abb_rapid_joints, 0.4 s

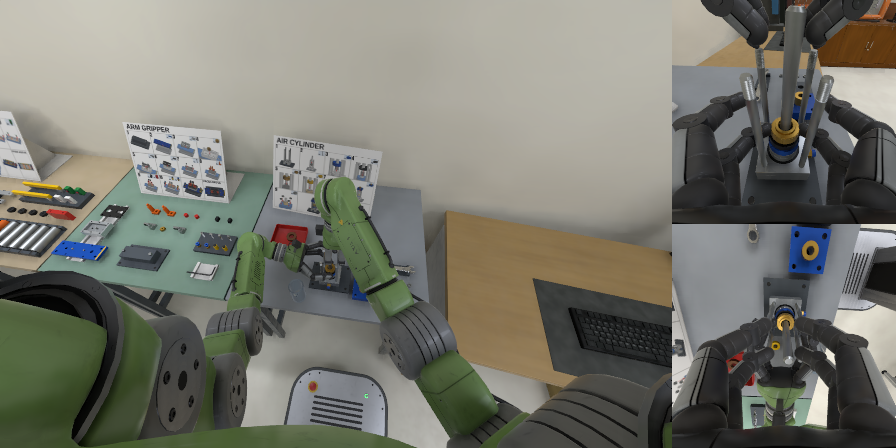R joints -35 -5 74 38 129 135 -21, 461 63 183, 1 0 -100, -100 -8 -1, 23, tips 18 -19 146, 18 19 147, -18 20 146, -18 -20 146. L joints 19 0 29 46 117 -130 27, 459 83 99, 0 -97 -26, -100 0 0, 73, tips 18 44 147, 18 -44 147, -18 -20 146, -18 24 147. Torso joints 810. Base. Camera 106 12 827, 58 8 -81, 14 -99 0
T_ROB_R: MoveAbsJ [-34.5,-5.3,74.0,38.0,129.3,135.2,-20.7], vmax, fine, tool0;
T_ROB_R: g_MoveTo 22.7;
T_ROB_R: Set_thumb [18.4,-19.5,146.5];
T_ROB_R: Set_index [18.4,19.2,147.1];
T_ROB_R: Set_middle [-18.4,19.6,146.1];
T_ROB_R: Set_ring [-18.4,-19.5,146.3];
T_ROB_L: MoveAbsJ [18.6,-0.3,29.3,46.2,117.1,-129.9,27.2], vmax, fine, tool0;
T_ROB_L: g_MoveTo 72.6;
T_ROB_L: Set_thumb [18.4,44.3,146.5];
T_ROB_L: Set_index [18.4,-44.3,146.6];
T_ROB_L: Set_middle [-18.4,-19.8,145.9];
T_ROB_L: Set_ring [-18.4,23.6,147.0];
Set_torso [810.2];
Set_base [0.0,0.0,0.0];

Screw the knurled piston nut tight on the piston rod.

T_ROB_R: MoveAbsJ [-35.9,-5.3,69.0,45.8,125.1,141.1,21.4], vmax, fine, tool0;
T_ROB_R: g_MoveTo 22.4;
T_ROB_R: Set_thumb [18.4,-18.9,146.4];
T_ROB_R: Set_index [18.4,19.3,147.1];
T_ROB_R: Set_middle [-18.4,19.5,146.1];
T_ROB_R: Set_ring [-18.4,-19.5,146.0];
T_ROB_L: MoveAbsJ [18.6,-0.3,29.3,46.1,117.1,-129.9,27.2], vmax, fine, tool0;
T_ROB_L: g_MoveTo 73.0;
T_ROB_L: Set_thumb [18.4,44.5,146.5];
T_ROB_L: Set_index [18.4,-44.6,146.6];
T_ROB_L: Set_middle [-18.4,-8.8,142.1];
T_ROB_L: Set_ring [-18.4,15.6,145.0];
Set_base [-0.1,0.1,0.0];
